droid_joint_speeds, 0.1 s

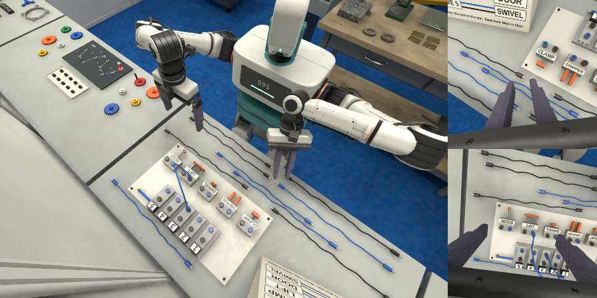R joints 116 29 -76 89 -66 115 -112, 419 -135 1176, 0 0 -100, 0 100 0, 128. L joints 132 45 -102 142 -80 97 -54, 342 220 1057, 39 28 -88, 57 -82 0, 28. Torso joints 349. Base. Camera 700 249 1767, -39 -30 -87, -61 79 0

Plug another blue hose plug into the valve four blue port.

[0.00, 0.00, 0.00, 0.00, 0.00, 0.00, 0.00, 0.00, 0.00, 0.00, 0.00, 0.00, 0.00, 0.00, 0.00, 0.78, 0.000, 0.000, 0.000, 0.59]
